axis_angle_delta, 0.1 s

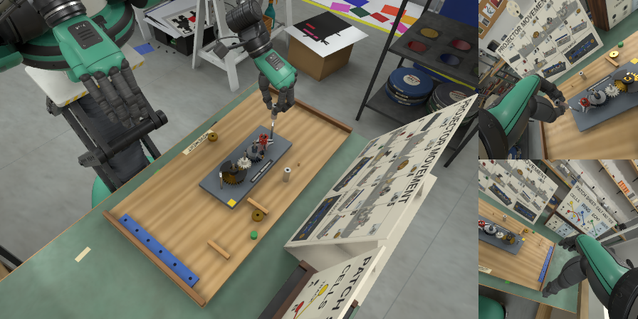R 417 -106 325, 0 0 -100, 100 0 0, 96, tips 15 -12 123, 21 106 124, 4 106 125, -13 107 122, -28 104 102. L 508 221 144, 4 0 -100, -99 -9 -4, 7, tips 15 -35 124, 23 -56 126, 6 -59 125, -10 -43 56, -22 -42 51. Base. Camera 875 -282 724, -43 44 -79, 71 70 1

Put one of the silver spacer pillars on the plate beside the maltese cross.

right position: 0.0 0.0 0.0
left position: 0.0 0.0 0.0; gripper: 0.0; thumb: 0.0 -1.0 -0.4; index: -0.1 0.5 -0.2; middle: 0.0 0.6 -0.3; ring: 0.0 0.0 0.0; little: 0.0 0.0 0.0
base: 0.0 0.0 0.0
